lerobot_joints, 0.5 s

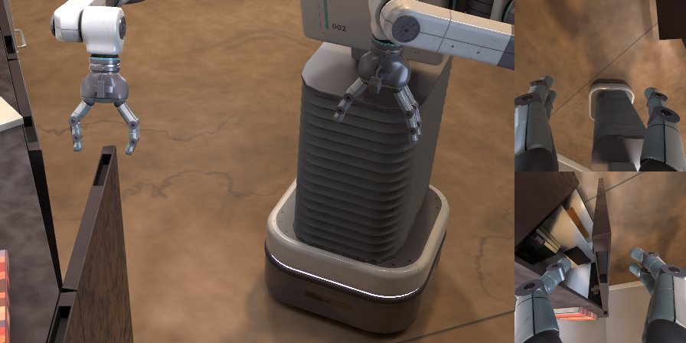R joints 81 67 -54 91 -101 76 85, 699 -370 773, 35 14 -93, -42 91 -2, 86, tips 0 -53 146, 12 51 147, -12 51 147. L joints 114 44 -77 106 -85 103 -28, 541 138 880, 0 0 -100, 0 -100 0, 126, tips 0 75 145, 12 -74 147, -12 -74 147. Torso joints 80. Camera 1749 420 1607, -75 -33 -57, -42 91 3
{"right_j1.pos": 81.2, "right_j2.pos": 66.6, "right_j3.pos": -53.6, "right_j4.pos": 91.3, "right_j5.pos": -101.2, "right_j6.pos": 76.1, "right_j7.pos": 85.2, "right_grip.pos": 68, "right_thumb_x.pos": 0.0, "right_thumb_y.pos": -52.5, "right_thumb_z.pos": 146.0, "right_index_x.pos": 11.5, "right_index_y.pos": 50.7, "right_index_z.pos": 146.8, "right_middle_x.pos": -11.5, "right_middle_y.pos": 50.7, "right_middle_z.pos": 146.8, "left_j1.pos": 113.6, "left_j2.pos": 44.4, "left_j3.pos": -76.8, "left_j4.pos": 105.7, "left_j5.pos": -84.9, "left_j6.pos": 103.5, "left_j7.pos": -27.9, "left_grip.pos": 100, "left_thumb_x.pos": 0.0, "left_thumb_y.pos": 75.1, "left_thumb_z.pos": 145.4, "left_index_x.pos": 11.5, "left_index_y.pos": -74.1, "left_index_z.pos": 146.5, "left_middle_x.pos": -11.5, "left_middle_y.pos": -74.1, "left_middle_z.pos": 146.5, "t1.pos": 80.2}

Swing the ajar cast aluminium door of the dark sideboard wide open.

{"right_j1.pos": 80.1, "right_j2.pos": 63.6, "right_j3.pos": -54.3, "right_j4.pos": 88.3, "right_j5.pos": -102.7, "right_j6.pos": 73.8, "right_j7.pos": 84.8, "right_grip.pos": 47, "right_thumb_x.pos": 0.0, "right_thumb_y.pos": -40.6, "right_thumb_z.pos": 146.0, "right_index_x.pos": 11.5, "right_index_y.pos": 34.5, "right_index_z.pos": 146.8, "right_middle_x.pos": -11.5, "right_middle_y.pos": 34.5, "right_middle_z.pos": 146.8, "left_j1.pos": 113.6, "left_j2.pos": 44.4, "left_j3.pos": -76.8, "left_j4.pos": 105.7, "left_j5.pos": -84.9, "left_j6.pos": 103.5, "left_j7.pos": -27.9, "left_grip.pos": 100, "left_thumb_x.pos": 0.0, "left_thumb_y.pos": 75.1, "left_thumb_z.pos": 145.4, "left_index_x.pos": 11.5, "left_index_y.pos": -74.1, "left_index_z.pos": 146.5, "left_middle_x.pos": -11.5, "left_middle_y.pos": -74.1, "left_middle_z.pos": 146.5, "t1.pos": 80.2}
